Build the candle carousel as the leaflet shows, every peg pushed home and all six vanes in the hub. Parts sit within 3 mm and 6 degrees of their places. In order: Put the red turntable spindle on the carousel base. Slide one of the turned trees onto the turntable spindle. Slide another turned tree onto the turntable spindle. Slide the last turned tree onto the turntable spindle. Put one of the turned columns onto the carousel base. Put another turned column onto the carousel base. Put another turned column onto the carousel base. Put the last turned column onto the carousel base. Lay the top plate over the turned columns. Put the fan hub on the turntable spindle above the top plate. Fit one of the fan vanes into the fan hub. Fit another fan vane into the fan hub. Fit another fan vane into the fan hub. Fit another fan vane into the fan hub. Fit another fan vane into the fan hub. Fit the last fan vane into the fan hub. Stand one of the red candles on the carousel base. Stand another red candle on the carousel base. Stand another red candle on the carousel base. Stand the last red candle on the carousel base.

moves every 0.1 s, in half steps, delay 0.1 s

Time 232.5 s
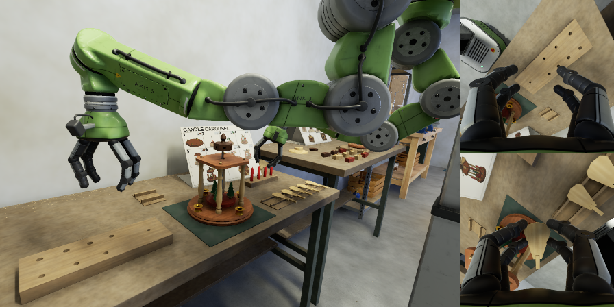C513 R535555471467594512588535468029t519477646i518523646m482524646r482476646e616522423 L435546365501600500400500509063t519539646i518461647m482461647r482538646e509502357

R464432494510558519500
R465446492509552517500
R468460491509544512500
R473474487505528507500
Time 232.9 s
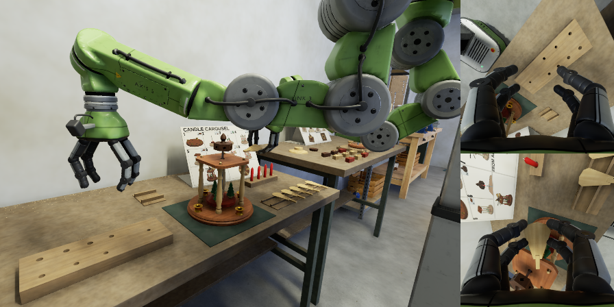C513 R528543471465589530568546443029t519477646i518523646m482524646r482476646e613522423 L435546366500600500400500509063t519539646i518461647m482461647r482538646e509502357

R471482482503514504500
R476490482
R482494483
R491498491
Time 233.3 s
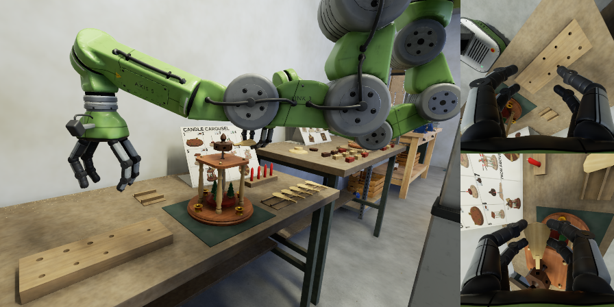C513 R522539468467587537558550435029t519477646i518523646m482524646r482476646e608520424 L435546366500600500400500509063t519539646i518461647m482461647r482538646e509502357

hold
hold
hold
hold
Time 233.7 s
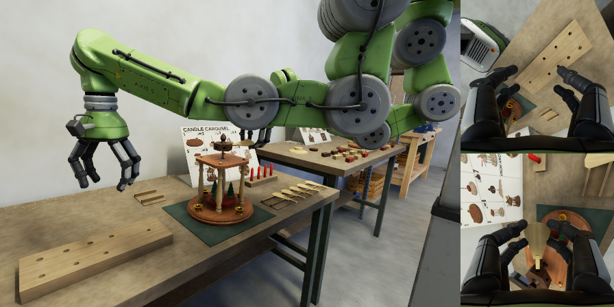C513 R521539467466587537558550435029t519477646i518523646m482524646r482476646e607520424 L435546366500600500400500509063t519539646i518461647m482461647r482538646e509502357

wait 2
R503498499
R503496499499500497500
R501496498497500496500
R497498496
R497500494
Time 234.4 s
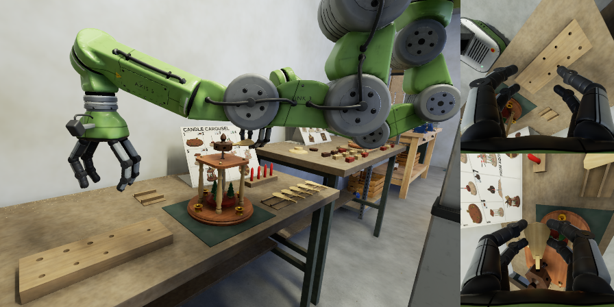C513 R520539467468588536559548435029t519477646i518523646m482524646r482476646e606519424 L435546366500600500400500509063t519539646i518461647m482461647r482538646e509502357

R495500493
R495500493
R495500493
R495498493
